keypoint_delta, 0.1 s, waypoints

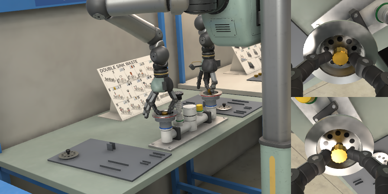R 264 478 1896, 0 100 0, -32 0 95, 19, tips 0 -20 144, 23 79 145, 0 17 146, -23 80 145. L 34 490 1633, 0 100 0, 98 0 18, 23, tips 0 23 145, 23 -78 145, 0 -18 146, -23 -79 145. Base. Camera 641, -2 25 97, 100 9 0

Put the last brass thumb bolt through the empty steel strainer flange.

R500513500494500513504500485t500515494i500500500m500478491r500500500 L499500500490501526511501471t500502499i500499499m500498500r500500500 B500500500
